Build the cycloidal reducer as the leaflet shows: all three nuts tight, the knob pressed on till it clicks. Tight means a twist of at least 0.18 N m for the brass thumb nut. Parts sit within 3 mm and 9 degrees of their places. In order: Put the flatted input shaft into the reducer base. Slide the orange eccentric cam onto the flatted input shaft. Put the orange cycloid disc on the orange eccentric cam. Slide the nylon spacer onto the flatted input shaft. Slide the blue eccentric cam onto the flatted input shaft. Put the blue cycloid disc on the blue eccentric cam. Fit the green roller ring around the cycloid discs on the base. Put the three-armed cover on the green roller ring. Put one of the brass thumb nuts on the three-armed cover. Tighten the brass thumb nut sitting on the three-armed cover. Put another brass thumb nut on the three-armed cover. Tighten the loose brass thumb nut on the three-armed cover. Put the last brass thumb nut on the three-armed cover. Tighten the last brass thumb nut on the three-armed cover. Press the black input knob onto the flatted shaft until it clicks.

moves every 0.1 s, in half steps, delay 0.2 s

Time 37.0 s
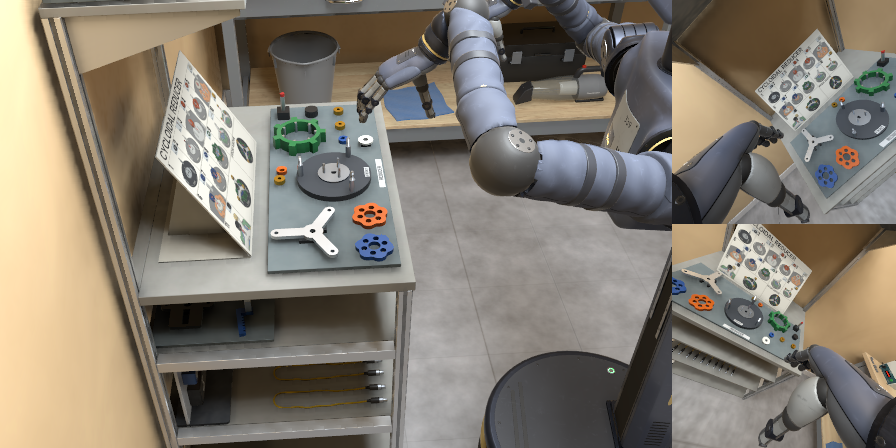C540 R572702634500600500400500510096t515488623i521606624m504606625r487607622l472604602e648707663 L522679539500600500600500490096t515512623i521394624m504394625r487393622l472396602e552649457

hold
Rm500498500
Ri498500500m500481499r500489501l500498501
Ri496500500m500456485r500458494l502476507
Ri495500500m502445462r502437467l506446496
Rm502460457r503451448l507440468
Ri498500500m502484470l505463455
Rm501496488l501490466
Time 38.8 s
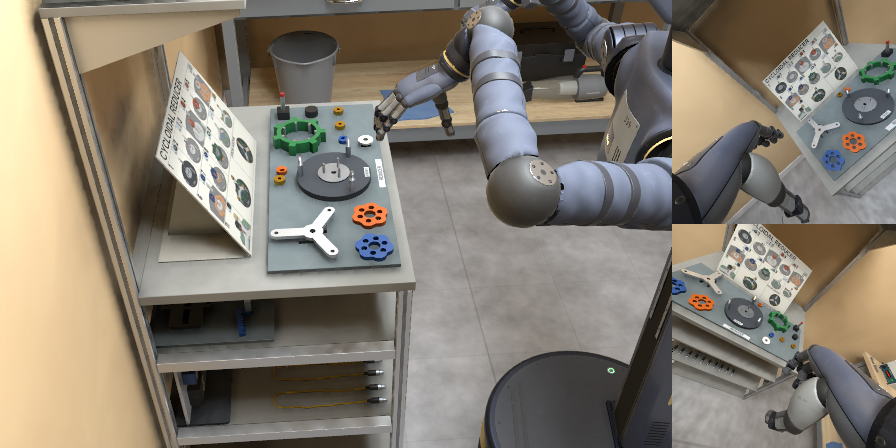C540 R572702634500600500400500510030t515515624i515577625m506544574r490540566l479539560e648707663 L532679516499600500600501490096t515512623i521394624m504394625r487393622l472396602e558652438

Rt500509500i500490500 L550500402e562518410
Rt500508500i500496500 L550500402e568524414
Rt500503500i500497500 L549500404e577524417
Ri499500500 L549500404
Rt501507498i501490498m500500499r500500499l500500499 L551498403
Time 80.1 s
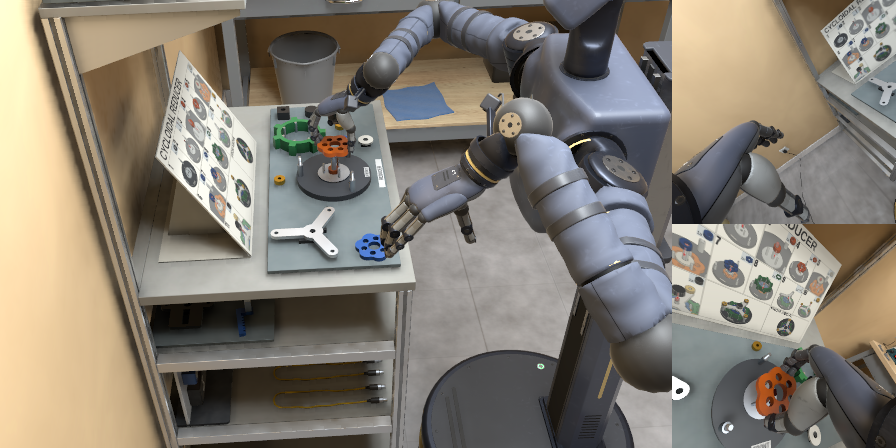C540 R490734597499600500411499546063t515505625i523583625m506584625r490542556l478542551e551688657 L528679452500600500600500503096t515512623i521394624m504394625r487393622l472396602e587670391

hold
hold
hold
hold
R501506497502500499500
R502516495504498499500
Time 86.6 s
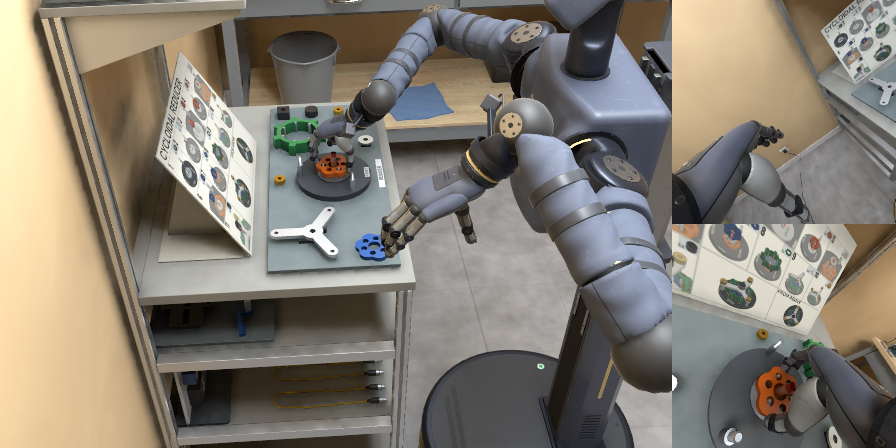C540 R490749597499600503411498546063t515505624i524583625m507584625r490543555l478542551e551694656 L528679452500600500600500503096t515512623i521394624m504394625r487393622l472396602e587670391

R501498502
R500496500
R500492500
hold
hold
hold
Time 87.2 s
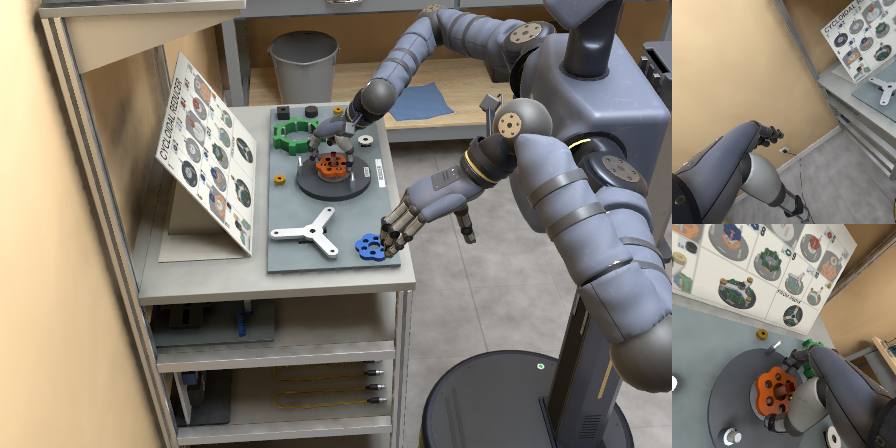C540 R490747597499600503411498546063t515505624i524583625m507584625r490543555l478542551e551694656 L528679452500600500600500503096t515512623i521394624m504394625r487393622l472396602e587670391

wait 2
R500502500
R500504500e497496499
R500506500e497496499
R500506500e497496499
R502506499e500502500
R503508501t503537494m498483496
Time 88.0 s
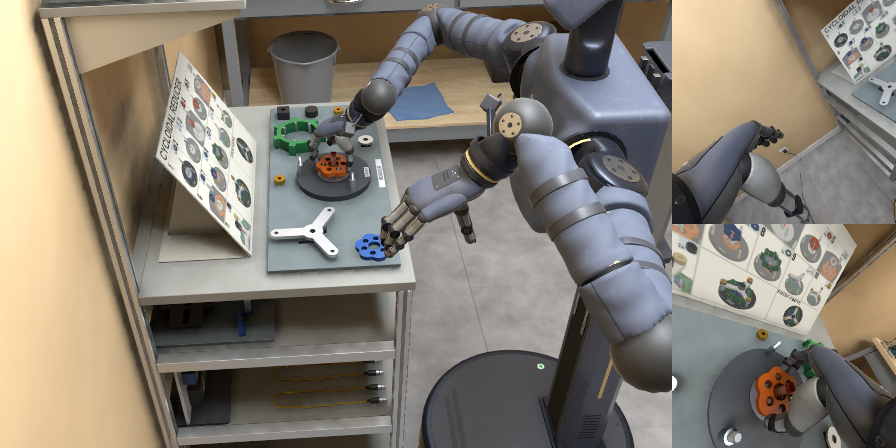C540 R490748597499600503411498546063t515505624i524583625m507584625r490543555l478542551e551693656 L528679452500600500600500503096t515512623i521394624m504394625r487393622l472396602e587670391

hold
hold
R500502500
R500498500
R501496502
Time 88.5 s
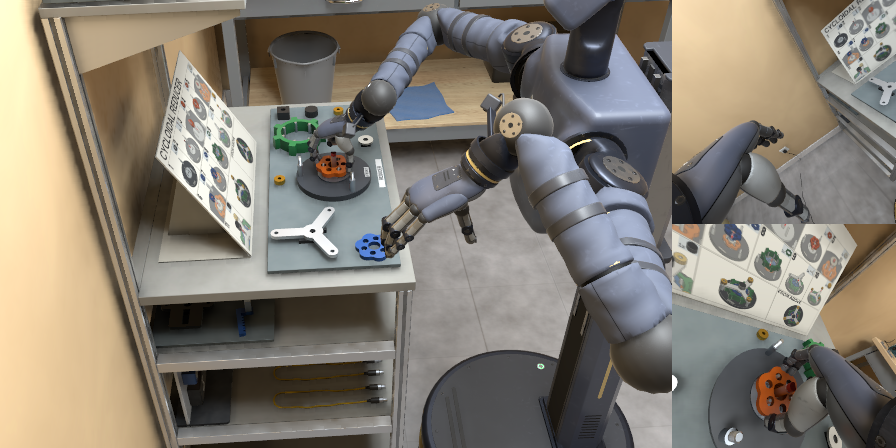C540 R490748597499600503411498546063t515505624i523583625m506584625r490543555l478542551e551693656 L528679452500600500600500503096t515512623i521394624m504394625r487393622l472396602e587670391

R500492500
hold
hold
hold
hold
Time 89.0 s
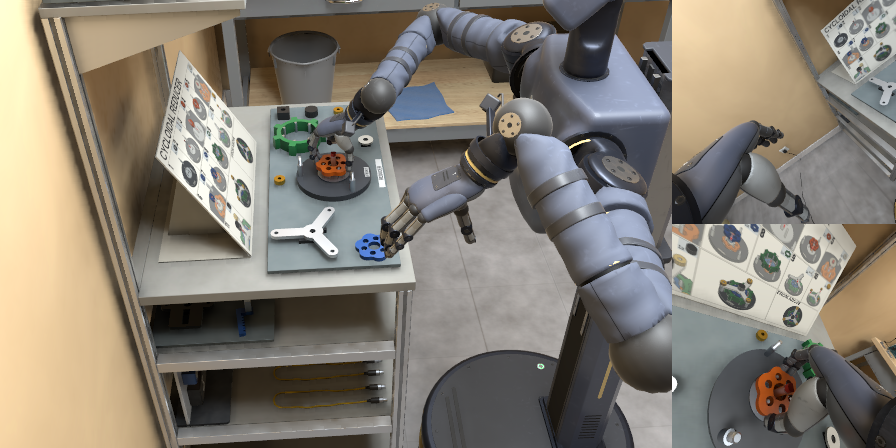C540 R490747597499600503411498546063t515505624i523583625m506584625r490543555l478542551e551693656 L528679452500600500600500503096t515512623i521394624m504394625r487393622l472396602e587670391

hold
R502502499
R501504502500498500500
R500506500
R500506500
R500506500
R501508502
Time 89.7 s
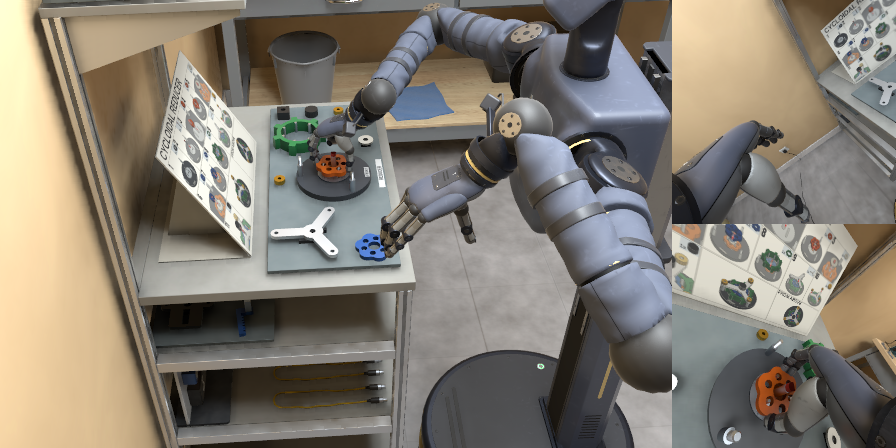C540 R490748597499600503411498545063t515505624i523583625m506584625r490543555l478542551e551693656 L528679452500600500600500503096t515512623i521394624m504394625r487393622l472396602e587670391

hold
hold
R500502500
R500498500
R500494500
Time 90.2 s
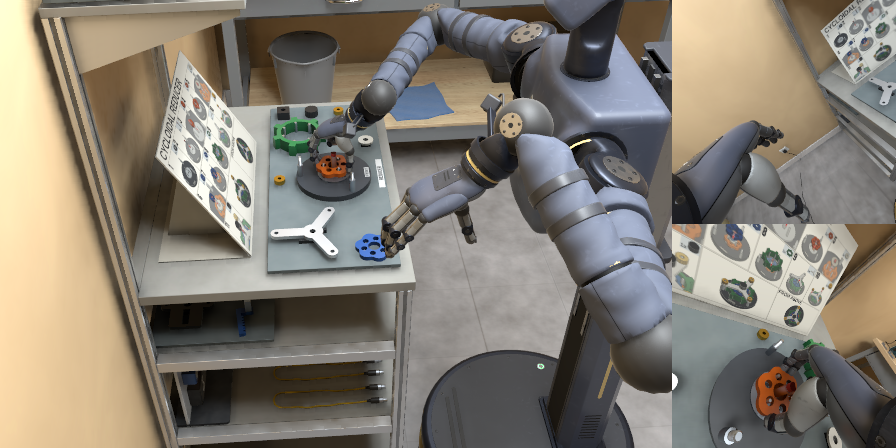C540 R490748597499600503411498545063t515505624i523583625m506584625r490543555l478542551e551693656 L528679452500600500600500503096t515512623i521394624m504394625r487393622l472396602e587670391

R501492502
hold
hold
Rt501538494
hold
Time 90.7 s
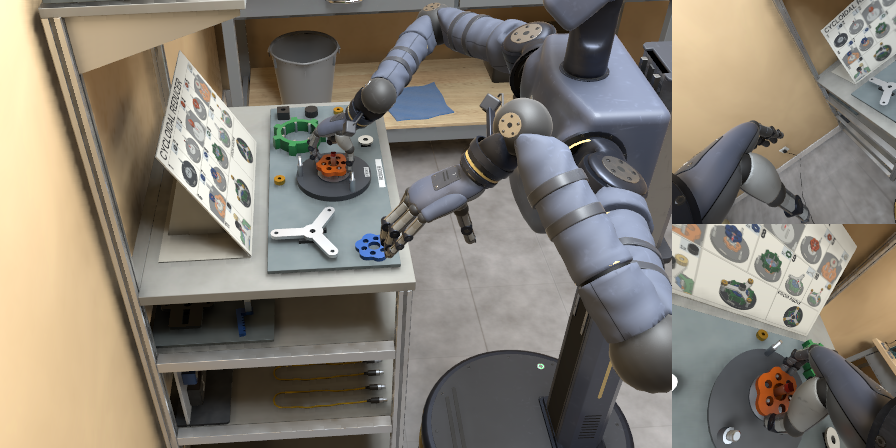C540 R490747597499600503411498545063t516505624i523583625m506584625r490543555l478542551e551693656 L528679452500600500600500503096t515512623i521394624m504394625r487393622l472396602e587670391

hold
R500500500498500501500
R501502502
R501506502
R501508502
R500508500
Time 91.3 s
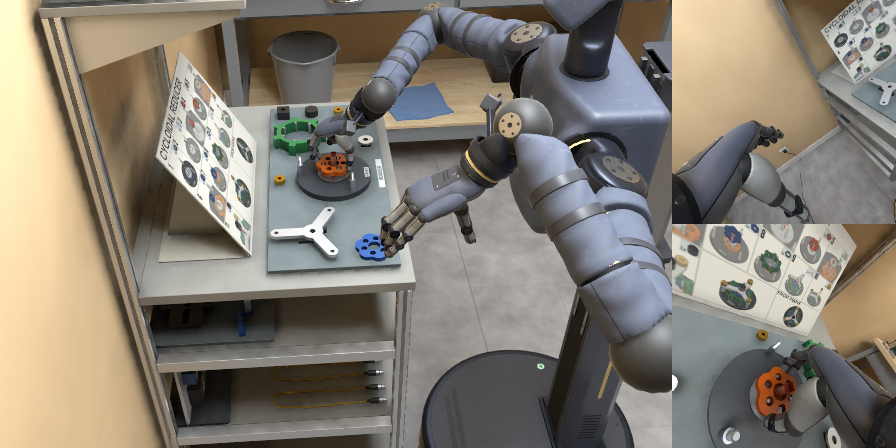C540 R490748597498600502411498545063t515505624i523583625m506584625r490543555l478542551e552693656 L528679452500600500600500503096t515512623i521394624m504394625r487393622l472396602e587670391

R500508500
hold
hold
hold
R501504502
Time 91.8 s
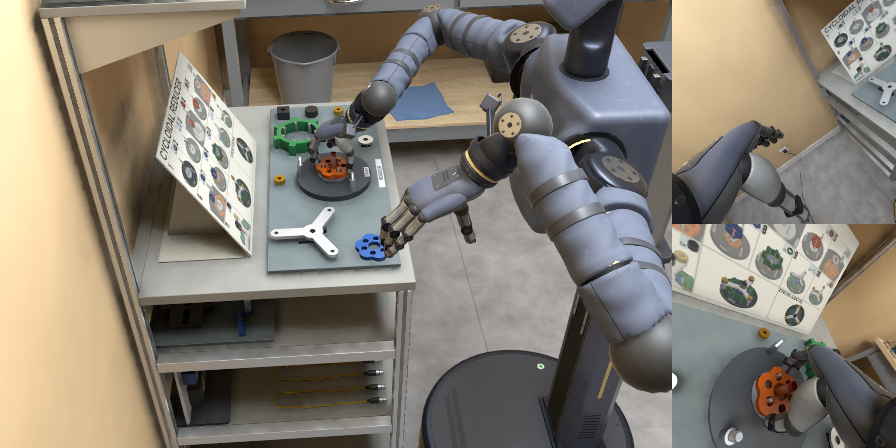C540 R490750597499600502411498545063t515505624i523583625m506584625r490543555l478542551e552694656 L528679452500600500600500503096t515512623i521394624m504394625r487393622l472396602e587670391

R501510502
hold
hold
hold
hold
Rt500519499i500491499m500491498
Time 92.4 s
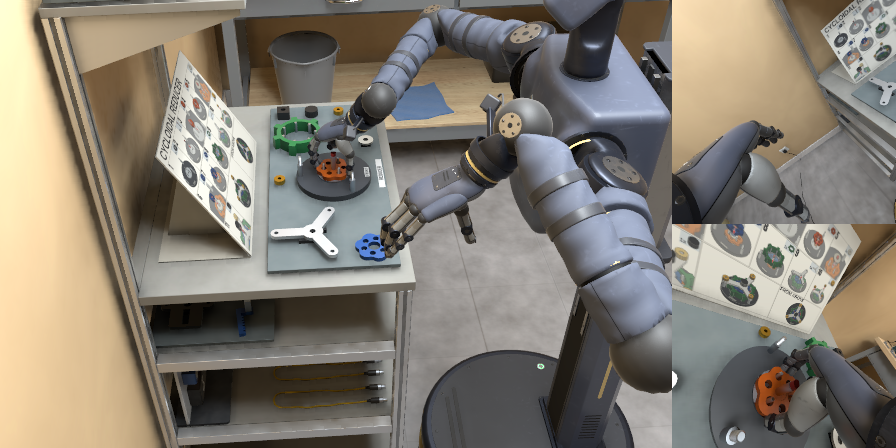C540 R490751597499600502411498545068t515502624i523585626m507585625r490543555l478542551e552694656 L528679452500600500600500503096t515512623i521394624m504394625r487393622l472396602e587670391

Rt500501500i500500501m500499500
Rt500499500i500502500m500501500
Rt500498500i500503500m500503500
Rt500497500i500504500m500504500
Rt500495500i500507500m500508500r500499502l500499501
Ri500507500r500498506l501497503
Rt500499500r500499504l501497505
Rt500501500r500499503
Rt500502501r500499505l500500505
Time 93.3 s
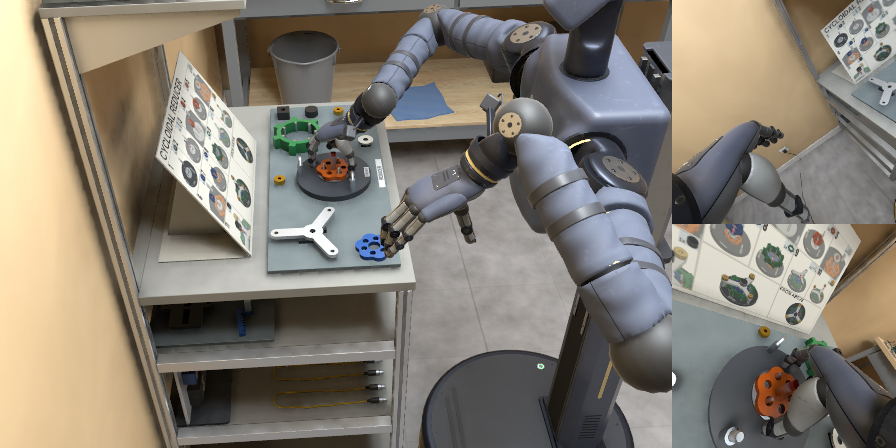C540 R490751597499600502411498545081t515497624i523593626m507593625r490541560l478539554e552694656 L528679452500600500600500503096t515512623i521394624m504394625r487393622l472396602e587670391

hold
Rt500501500r500500504
Rl501500501
Rl501500501
hold
R500490500
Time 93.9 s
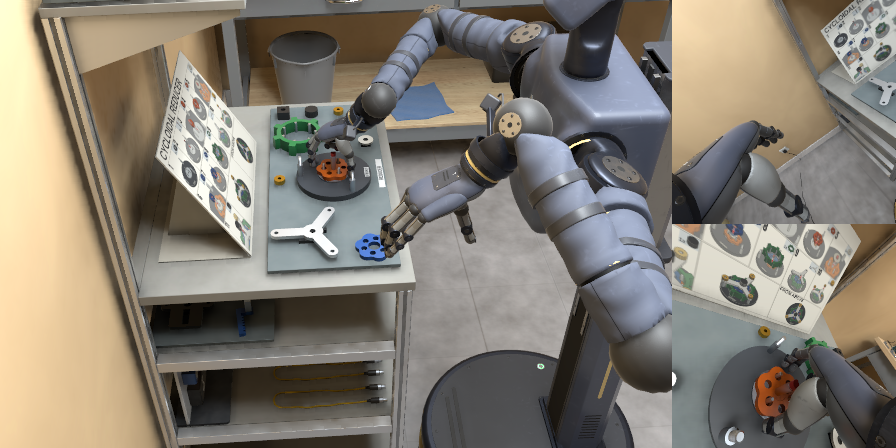C540 R490751597499600502411498545079t515499624i524594626m507593625r490540566l479539559e552694656 L528679452500600500600500503096t515512623i521394624m504394625r487393622l472396602e587670391

R500472500
R500450500497500499500
R500434500
R500436500497500499500e496470501
R500452500
R500472500499500498500
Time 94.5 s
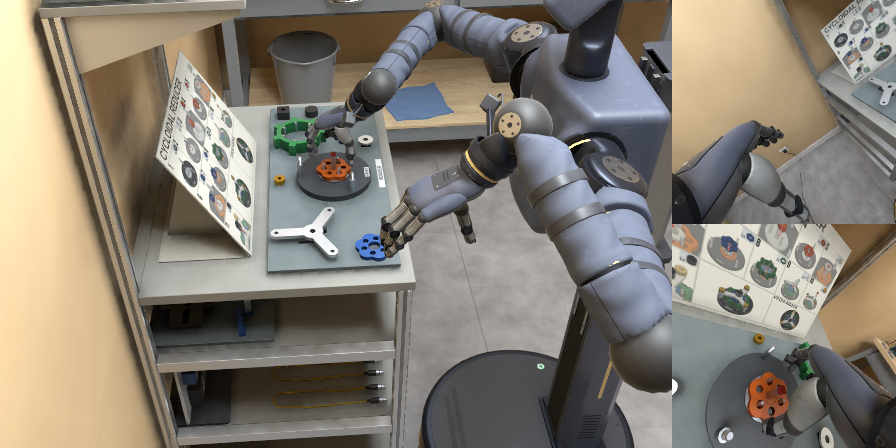C540 R490738597499600500411499545079t515499624i523594626m507593625r490540566l479539559e552689657 L528679452500600500600500503096t515512623i521394624m504394625r487393622l472396602e587670391

hold
hold
hold
Ri500501500m500499500
Rt500497500i498504500m499488499
Rt500493500i495508499m498462482
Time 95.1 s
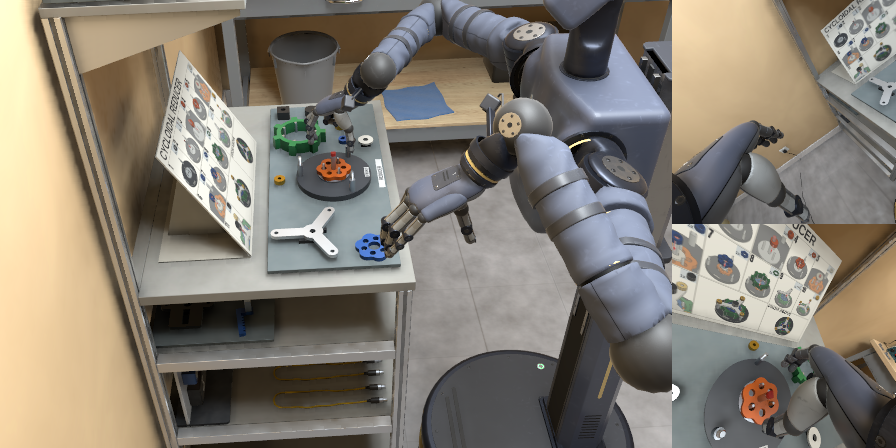C540 R490734597500600500411500545079t515499624i524594626m507593625r490540566l479539559e552688657 L528679452500600500600500503096t515512623i521394624m504394625r487393622l472396602e587670391

Rt500490499i493510498m499456463
Rt500492499i494507499m501469457
Rm501487473
Rm501496490
Rm500499494
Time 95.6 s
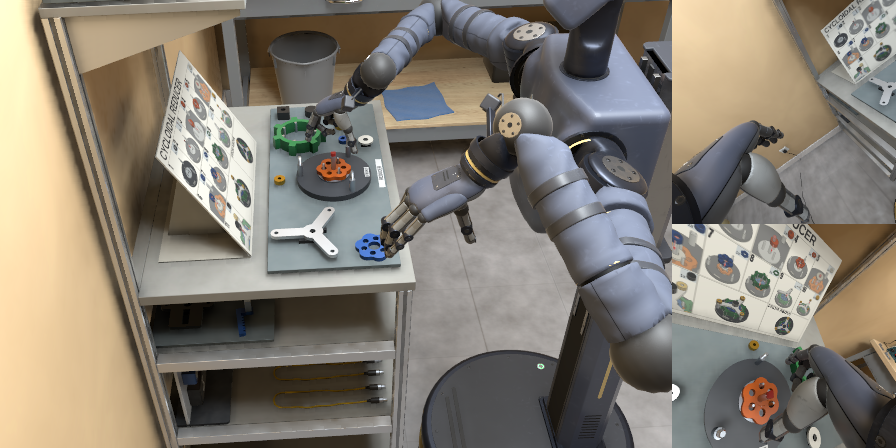C540 R490735597500600500411500545072t515488623i516605624m506545581r490540566l479539559e552688657 L528679452500600500600500503096t515512623i521394624m504394625r487393622l472396602e587670391

Ri500502499
R502494506t500508501i500492501
R508486516500498500500t500511501i500488501
R521482537500494500500t500513501i500491500
R536484561500490500500t500511497i500495498
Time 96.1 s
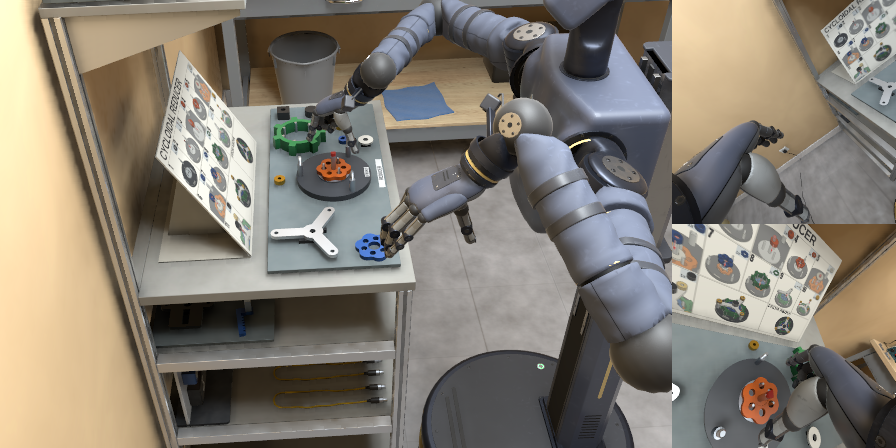C540 R490734598500600500411500545062t515493624i515597626m506544575r490540566l479539559e553687658 L528679452500600500600500503096t515512623i521394624m504394625r487393622l472396602e587670391

R548490580500488500500t500511490i500493489
R554494591500488500500t500513483i500489483
R554496595500488500500i501490484
R553502593500486500500t500504492i500498492
R545526579500488500500t499500499i499501500
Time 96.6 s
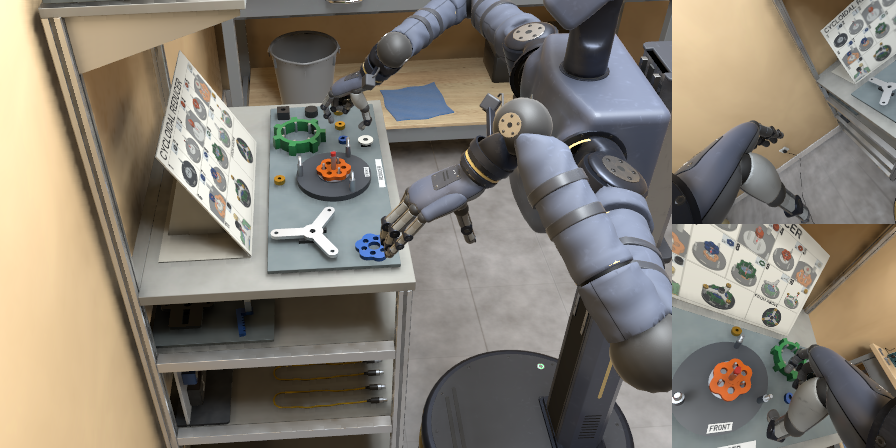C540 R501731617500600500407500536033t516514612i516579612m506544575r490540566l479539559e583677668 L528679452500600500600500503096t515512623i521394624m504394625r487393622l472396602e587670391

R532562554500492500500t500506498i500495498m500500498r500500499l500500499
R516586530t500502499i500498499m501500500r500500501l500499500
R504590511t501505499i501495498m500500499r500500499l500500499
R501574502t501498500i500501500m500500501r500500501l500500501
R499550498
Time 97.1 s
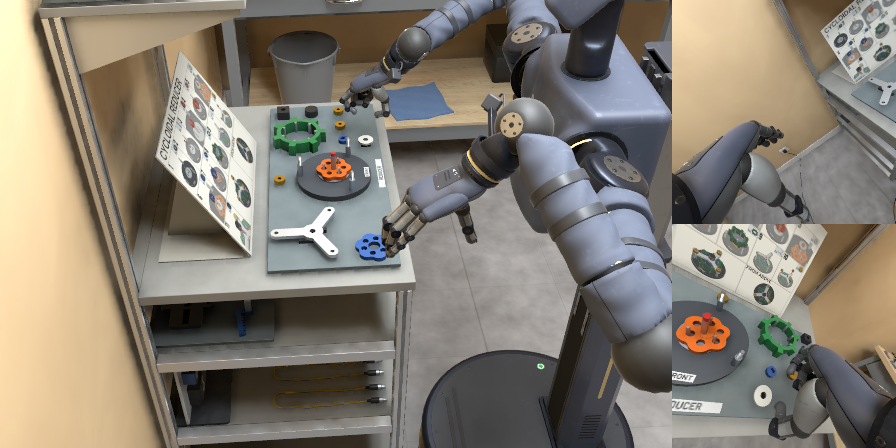C540 R510744632500600500404500529026t516519606i516575607m506544574r490540566l479539559e597672668 L528679452500600500600500503096t515512623i521394624m504394625r487393622l472396602e587670391

R500528500t500498500
hold
R502502499
hold
hold
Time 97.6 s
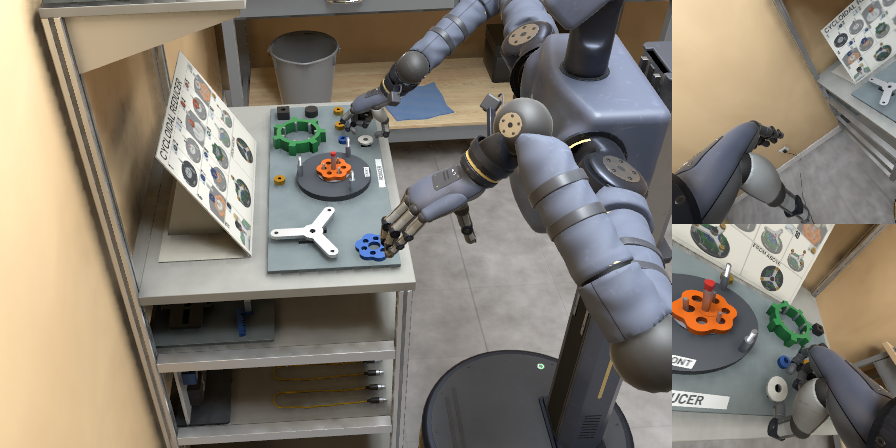C540 R510754632500600500404500529027t516518607i516576607m506544575r490540567l478539560e594673668 L528679452500600500600500503096t515512623i521394624m504394625r487393622l472396602e587670391

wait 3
R498508501
R498518501
R500518500
R500512500
R500506500
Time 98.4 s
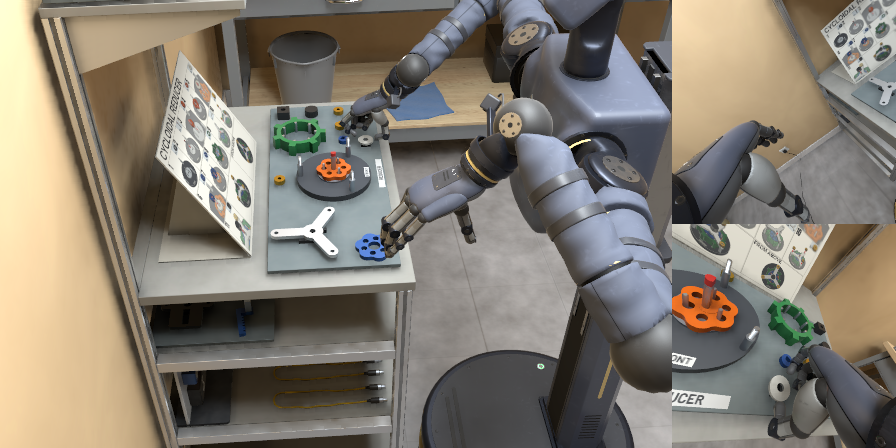C540 R510757632500600500404500529027t516518607i516576607m506544575r490540567l478539560e593674668 L528679452500600500600500503096t515512623i521394624m504394625r487393622l472396602e587670391

hold
hold
Rt500504500i500496501
Rt501505500
Ri501495500
Ri501495500
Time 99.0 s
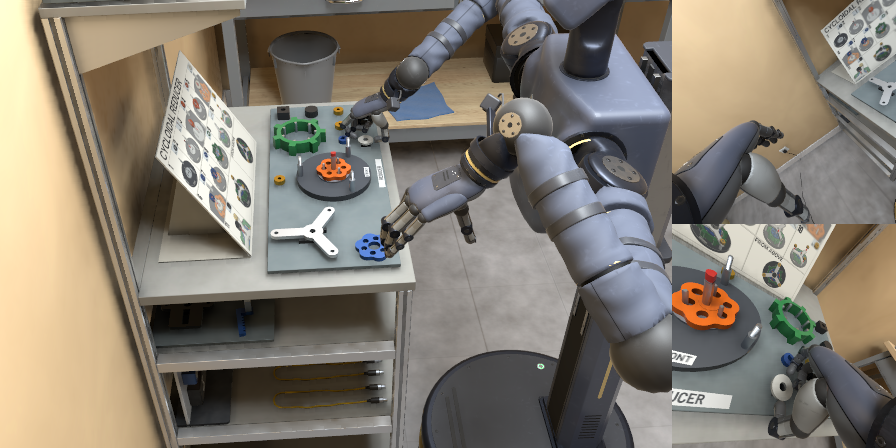C540 R510757632500600500404500529023t516521607i516573608m506544575r490540567l478539560e592674668 L528679452500600500600500503096t515512623i521394624m504394625r487393622l472396602e587670391

Rt500501500i501495500
Rt499497500i500499500
Rt499500499i500498498m500500499r500500498l500500499
Rt500502499i500497498m500500497r500500497l501500497
Rr500500497
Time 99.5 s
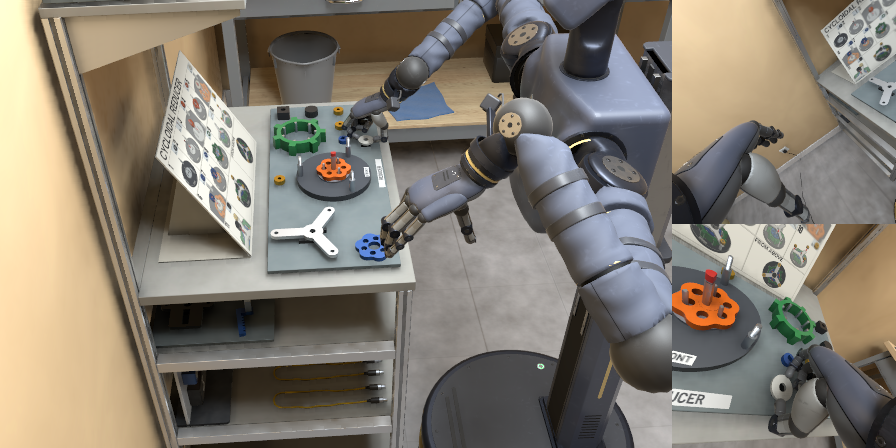C540 R510757632500600500404500529021t516521606i517569608m506544574r490540566l478539560e593674668 L528679452500600500600500503096t515512623i521394624m504394625r487393622l472396602e587670391

Rt501503499i501496499m500500497r500500497l501501497
Rm500500497r500500497l501500497
Rt500503499m500500497r500500497l500500498
Rm500500497r500500497l500500498
Ri500495499m500500497l500501498
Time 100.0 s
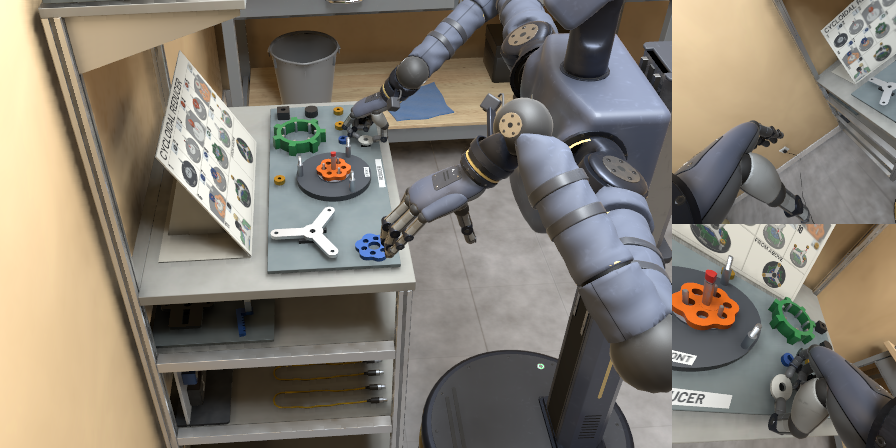C540 R510757632500600500404500529018t517523606i517569607m506544569r490540561l479539555e593674668 L528679452500600500600500503096t515512623i521394624m504394625r487393622l472396602e587670391

R500500500
R500496500t499502499m500500497r500501498l500501499
R500490500
R500486500
R500476500m500501500r500502499l500501499
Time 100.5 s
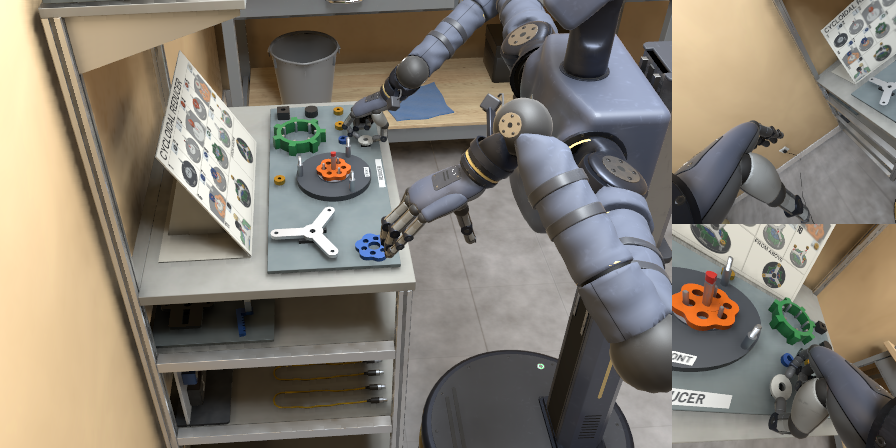C540 R510756632500600500404500529018t517523607i517569608m506544565r490541558l478541553e593674668 L528679452500600500600500503096t515512623i521394624m504394625r487393622l472396602e587670391

R499466498
R496450495
R492440484500502500500
R477446457499506498500
R463460431499508498500
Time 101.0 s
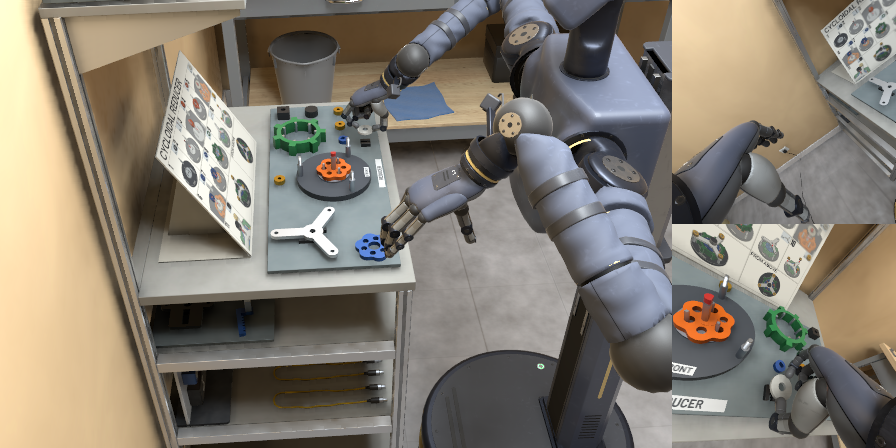C540 R509746630500600500405500530018t517523607i517569608m506545565r490543557l478542552e596672668 L528679452500600500600500503096t515512623i521394624m504394625r487393622l472396602e587670391

R452474414499512496500
R450482408499512496500e372548479
R453486411499512498500
R456486418500512500500
R465492430501510497500
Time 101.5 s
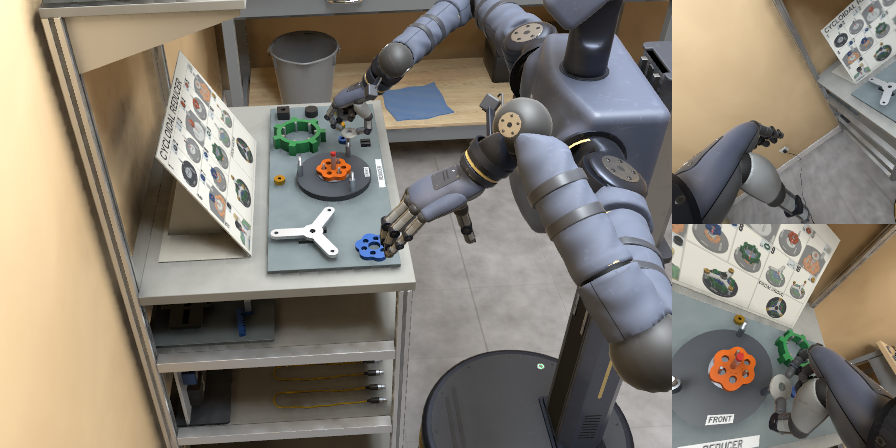C540 R496738607502600499408502540018t517523607i517569608m506545565r490543557l478542552e569683665 L528679452500600500600500503096t515512623i521394624m504394625r487393622l472396602e587670391

R472498444501508497500
R483506466
R491512486
R499510498
hold
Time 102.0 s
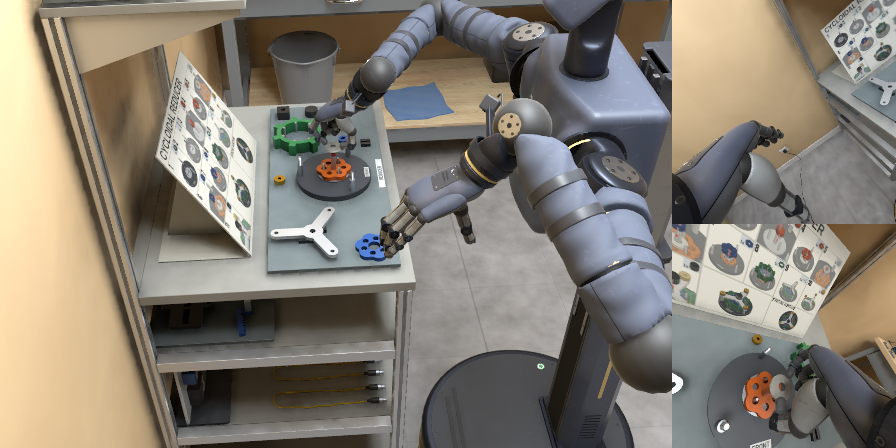C540 R491739597503600499410503544018t517523607i517569608m506545565r490543557l478542552e552689657 L528679452500600500600500503096t515512623i521394624m504394625r487393622l472396602e587670391

hold
hold
hold
R500502500501500504500
R502506499502500506500
